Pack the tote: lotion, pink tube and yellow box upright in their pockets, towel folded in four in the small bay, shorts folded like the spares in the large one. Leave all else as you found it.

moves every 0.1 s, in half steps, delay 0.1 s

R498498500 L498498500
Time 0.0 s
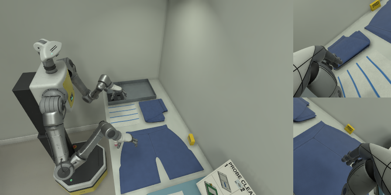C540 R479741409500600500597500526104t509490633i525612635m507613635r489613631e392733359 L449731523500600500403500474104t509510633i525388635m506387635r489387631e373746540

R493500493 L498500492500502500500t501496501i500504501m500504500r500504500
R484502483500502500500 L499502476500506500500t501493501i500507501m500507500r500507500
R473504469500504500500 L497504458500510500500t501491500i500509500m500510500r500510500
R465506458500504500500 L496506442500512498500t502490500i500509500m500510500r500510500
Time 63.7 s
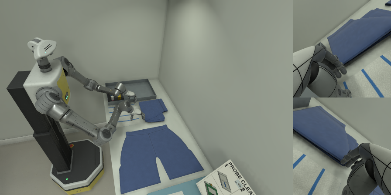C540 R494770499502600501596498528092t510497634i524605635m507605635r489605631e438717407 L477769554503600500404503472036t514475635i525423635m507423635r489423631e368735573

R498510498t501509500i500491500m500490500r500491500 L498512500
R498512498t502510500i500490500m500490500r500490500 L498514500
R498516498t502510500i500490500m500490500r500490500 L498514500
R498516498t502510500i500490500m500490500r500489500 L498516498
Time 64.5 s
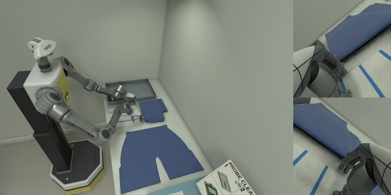C540 R494776499503600502596497528046t513519634i524581636m507580635r489581632e436719407 L477776554503600501404503472036t514475635i525423635m507423635r489423631e366736571

R498512498t500502500 L498512500
R498510498t500502500i500497500r500499500 L498510500
R500508500t500501500i500499500 L500508498
R500506500t500501500 L498506498
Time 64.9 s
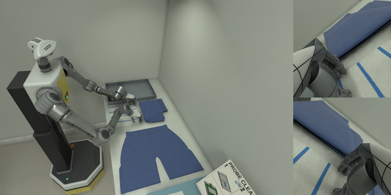C540 R494779499503600502596497528037t514524634i524577636m507577635r489577631e435721408 L477779554503600501404503472036t514475635i525423635m507423635r489423631e366737570

R500508498 L498506498
R498510498t500502500 L500506500
L500506500t500501500
hold
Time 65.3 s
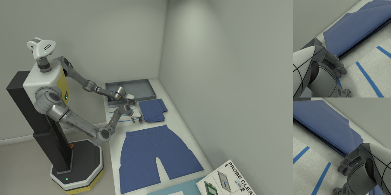C540 R493780499503600502596497528036t514524634i524576636m507576635r489577631e435721408 L477780554503600501404503472036t514475634i525423635m507423635r489423631e366737570

hold
Rt500503500i500496500m500496500r500496500 Lt501496500i500503500m500504500r500504500
Rt501504500i500495500m500495500r500495500 Lt501495500i500505500m500505500r500505500
Ri500494500m500495500r500495500 Li500505500m500505500r500505500
Rt501504500i500494500m500495500r500495500 Lt501495500i500505500m500505500r500505500
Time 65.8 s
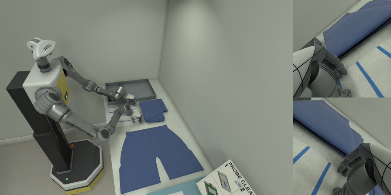C540 R493780499502600501596497528033t514525634i524573636m507573635r489574632e435721408 L477780554502600501404502472032t514474634i525426635m507427635r489426631e366737570

Rt501504500i500494500m500495500r500495500 Lt501495500i500505500m500505500r500505500
Ri500494500m500495500r500494500 Lt501494500i500505500m500505500r500505500
Rt501505500i500494500m500495500r500494500 Lt501493500i500505500m500505500r500505500
Ri500494500m500495500r500494500 Lt501493500i500505500m500505500r500505500
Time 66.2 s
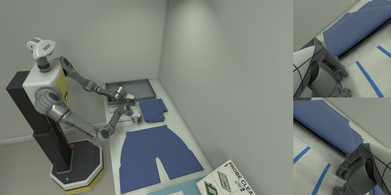C540 R493780499502600502596497528023t515527634i524565636m507566635r489566632e435721409 L476780554502600501404502472022t515472635i525433636m507434635r489433631e366737570

Rt501505500i500494500m500495500r500494500 Lt501492500i500505500m500505500r500505500
Rt501505500i500494500m500495500r500494500 Lt501492499i500506500m500506500r500505500
Rt501505500i500493499m500495500r500494500 Lt502491499i500506500m500506500r500505500
Rt501505500i500493499m500495500r500494500 Lt501492499i500506500m500506500r500505500
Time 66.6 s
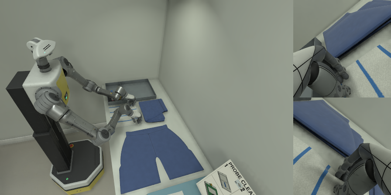C540 R494780499503600502596497528013t515530634i525558636m507561635r489560632e435721409 L477780554502600501404502472011t516467635i525439636m507439636r489439632e366737570

Rt501505500m500495500r500494500 Lt501493500i500506500m500506500r500506500
Rt501505500m500495500 Lt501494500i500506499m500506500r500506500
Rt501506500m500495500 Lt501494500r500505500
Rt501505500 Lt501492499i500503499
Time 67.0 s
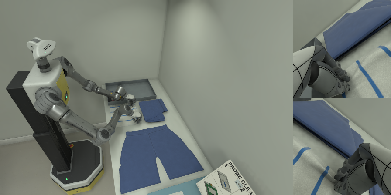C540 R494780499503600502596497528002t516535634i525552635m507554635r489552632e435721408 L477780554503600501404503472000t517460635i525446636m507447636r489446632e366737570

Rt501506500 Lt502491499
Rt501505499i500498499m499498499 Lt501493498i499502499
Rt501510497i499496498m499497498 Lt501490496i498504498m499503498
Rt501513496i498494498m499496498 Lt502486495i498506498m499504498
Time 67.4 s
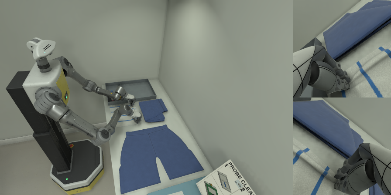C540 R493780499503600502596497528000t516538635i525552635m507552636r489552632e435721408 L477780554503600501404503472000t517457636i525448635m507448636r489449632e366737570

Rt501512496m500496498 Lt502486496i498507498
Rt501512497 Lt501487496
Rt501512496 Lt501487496
Rt501512496 Lt501487495
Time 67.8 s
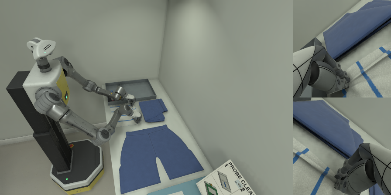C540 R494780499503600502596497528000t516538634i524551635m507551635r489552632e435721408 L477780554503600501404503472000t518455635i525447635m506450635r489449632e366737570

Rt501512496 Lt501487495
R500508498t502516495i498492497m499495498 L498504500t502483494i497510496m500504498
R500504498t503525490i497487494m499492496 L498500500t503474488i496515493m500506496
R500498498t503529488i496485493m499491495 L498496500t504470486i495517492m499507495
